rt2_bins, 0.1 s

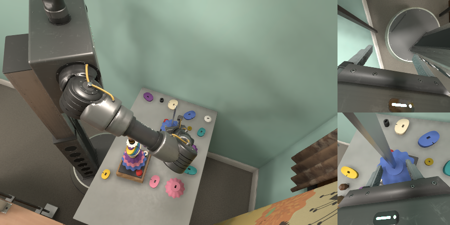R 460 -139 840, 8 69 -72, 99 -11 0, 64. L 43 165 671, 30 -22 -93, -86 -48 -16, 110. Base. Camera 151 -684 1967, 24 48 -84, 95 -30 9

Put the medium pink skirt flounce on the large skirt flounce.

0 126 115 136 128 128 128 107 128 128 128 128 128 128 0 128 128 128
